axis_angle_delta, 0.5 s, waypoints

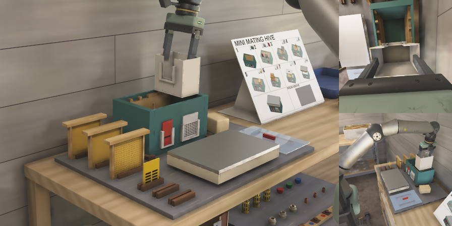R 37 -654 254, 22 0 -97, 0 -100 0, 86. Base. Camera 1129 364 554, -69 -66 -30, -70 72 3

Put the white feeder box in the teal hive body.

position: -0.4 0.1 -4.1; gripper: 8.9
